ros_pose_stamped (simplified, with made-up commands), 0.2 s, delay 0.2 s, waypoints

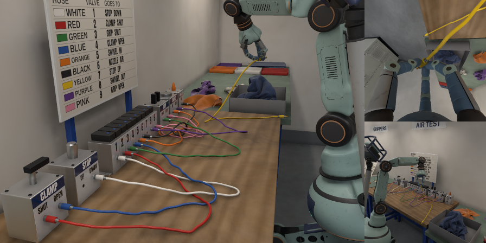R 272 -240 294, -37 -41 -84, 74 -67 0, 5, tips 0 -18 145, 5 5 145, -5 4 145. Base. Camera 181 1192 461, 27 -91 -30, -96 -28 -1
pose: {position: {x: 0.2717, y: -0.2404, z: 0.2943}, orientation: {x: 0.875, y: 0.390, z: -0.261, w: 0.117}}
gripper: {position: 0.0053}
thumb: {thumb_x: 0.0000, thumb_y: -0.0180, thumb_z: 0.1449}
index: {index_x: 0.0046, index_y: 0.0053, index_z: 0.1447}
middle: {middle_x: -0.0054, middle_y: 0.0041, middle_z: 0.1450}
base: {forward: 0.0000, left: 0.0000, turn_left: 0.000}

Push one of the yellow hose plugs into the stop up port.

pose: {position: {x: 0.2717, y: -0.2396, z: 0.2947}, orientation: {x: 0.877, y: 0.387, z: -0.261, w: 0.118}}
gripper: {position: 0.0115}
thumb: {thumb_x: 0.0000, thumb_y: 0.0004, thumb_z: 0.1355}
index: {index_x: -0.0181, index_y: -0.0103, index_z: 0.1255}
middle: {middle_x: 0.0177, middle_y: -0.0098, middle_z: 0.1259}
base: {forward: 0.0000, left: 0.0318, turn_left: 0.000}
